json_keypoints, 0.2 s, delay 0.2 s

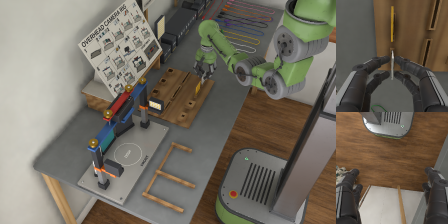R 84 -369 69, 0 0 -100, 98 17 0, 126, tips 18 -74 147, 18 74 147, -18 74 147, -18 -74 147. L 448 -98 64, -1 0 -100, 100 0 -1, 7, tips 18 11 147, 18 -12 147, -18 -12 147, -18 12 147. Base. Camera 83 1096 1133, 29 -61 -73, -90 -43 0
{"right": {"points": [85.1, -369.4, 189.0, 12.5, -382.0, 69.3, 156.4, -356.6, 68.7], "thumb": [18.4, -73.9, 146.7], "index": [18.4, 73.7, 146.7], "middle": [-18.4, 73.7, 146.7], "ring": [-18.4, -73.7, 146.7]}, "left": {"points": [448.6, -98.2, 184.1, 461.3, -98.3, 64.0, 434.3, -98.2, 64.1], "thumb": [18.4, 11.5, 146.8], "index": [18.4, -11.5, 147.0], "middle": [-18.4, -11.7, 147.0], "ring": [-18.4, 12.4, 146.8]}, "base": [0.0, 0.0, 0.000]}

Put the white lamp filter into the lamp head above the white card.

{"right": {"points": [84.9, -369.1, 189.0, 12.5, -381.9, 69.4, 156.4, -356.5, 68.7], "middle": [-18.4, 73.6, 146.7], "ring": [-18.4, -73.6, 146.7]}, "left": {"points": [448.6, -98.1, 184.4, 458.0, -98.3, 64.3, 438.0, -98.3, 64.4], "thumb": [18.4, 2.7, 144.8], "index": [18.4, 0.4, 143.7], "middle": [-18.4, 0.2, 143.5], "ring": [-18.4, 1.6, 144.2]}, "base": [-0.1, 0.1, 0.000]}
